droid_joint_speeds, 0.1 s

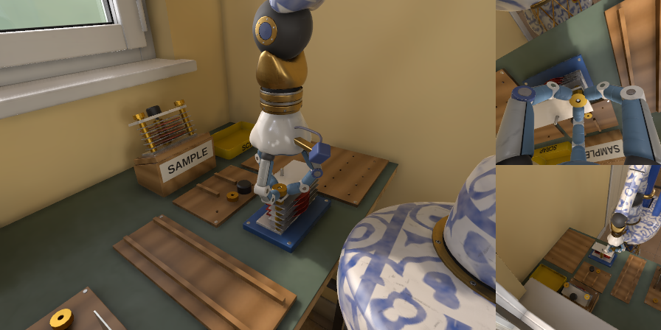R joints -14 11 -12 138 5 30 -37, 357 18 88, 0 0 -100, 81 59 0, 21, tips 0 -19 132, 16 8 132, -16 9 132. Torso joints 504. Base. Camera 149 348 365, 56 -67 -49, -78 -62 -5

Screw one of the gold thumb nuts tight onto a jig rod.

[-0.35, 0.03, -0.36, -0.01, 0.13, 0.02, 2.11, 0.96, 0.000, 0.000, 0.000, 0.000, 0.000, 0.000, 0.000, 0.000, 0.000, 0.000, 0.000, 0.000, 0.00]
